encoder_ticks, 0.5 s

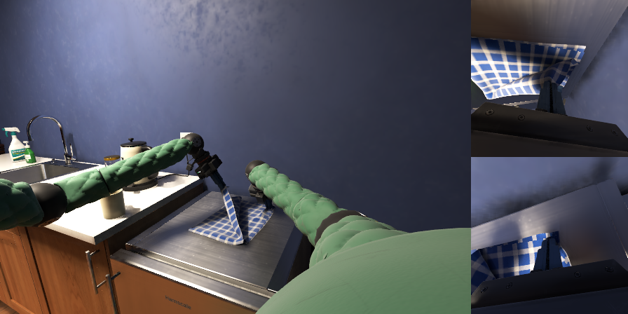R joints 65 2 -64 50 31 -71 52, 1070 82 149, 50 -5 -87, -10 -99 0, 2. L joints 57 35 -46 75 77 -79 106, 984 258 248, 22 -46 -86, 95 -9 29, 2. Torso joints 740. Camera 187 -204 591, 87 43 -24, 43 -90 -4
2782,2066,1318,2621,2404,1237,2639,2,2702,2449,1520,2897,2919,1152,3253,2,740

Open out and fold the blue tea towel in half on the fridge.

2783,2083,1323,2664,2405,1208,2646,1,2702,2451,1526,2904,2921,1157,3253,4,740
